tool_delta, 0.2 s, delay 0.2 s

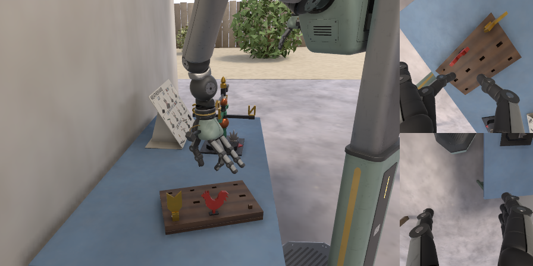R 486 156 1609, 0 100 0, -99 0 15, 126, tips 0 -75 145, 23 74 147, 0 74 147, -23 74 147. L 18 416 812, 5 100 -3, -80 6 59, 40, tips 0 30 145, 23 -103 129, 0 -28 147, -23 -100 131. Base. Camera 609, -1 36 93, 100 2 0

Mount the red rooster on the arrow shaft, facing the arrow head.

R500500500m500500500r500500500 L508489510500502536501t500501500i500500500m500500500r500497497 B500500500
